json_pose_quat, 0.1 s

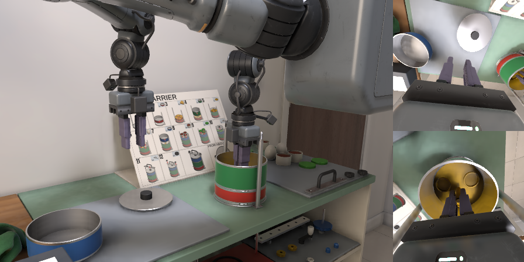R 304 21 92, 0 0 -100, -99 14 0, 12. L 369 324 195, 0 0 -100, -1 -100 0, 28. Base. Camera -370 693 414, 78 -59 -23, -60 -80 1
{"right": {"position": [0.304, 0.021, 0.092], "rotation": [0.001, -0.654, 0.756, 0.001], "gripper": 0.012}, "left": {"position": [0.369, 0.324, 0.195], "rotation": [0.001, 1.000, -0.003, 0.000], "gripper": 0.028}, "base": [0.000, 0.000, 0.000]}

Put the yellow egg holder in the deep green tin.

{"right": {"position": [0.303, 0.020, 0.091], "gripper": 0.026}}
